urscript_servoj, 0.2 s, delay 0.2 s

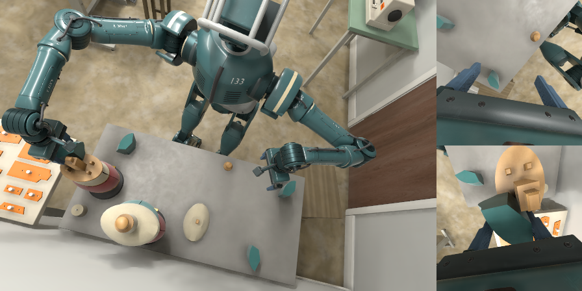R joints 116 39 -118 66 -67 87 91, 568 -316 1064, 1 1 -100, 93 36 1, 64. L joints 67 84 -46 138 104 -105 2, 280 310 1043, 0 0 -100, -80 -59 0, 106. Torso joints 399. Base. Camera 595 140 1835, -37 -4 -93, -47 87 15
servoj([2.0192, 0.6866, -2.0625, 1.1562, -1.1731, 1.5270, 1.5827]) # right
rq_move(107) # right
servoj([1.1630, 1.4599, -0.8089, 2.4088, 1.8111, -1.8390, 0.0297]) # left
rq_move(9) # left
set_torso([0.399])
set_base([0.000, 0.000, 0.0000])

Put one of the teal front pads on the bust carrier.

servoj([2.0126, 0.6889, -2.0625, 1.1596, -1.1763, 1.5206, 1.5755]) # right
rq_move(70) # right
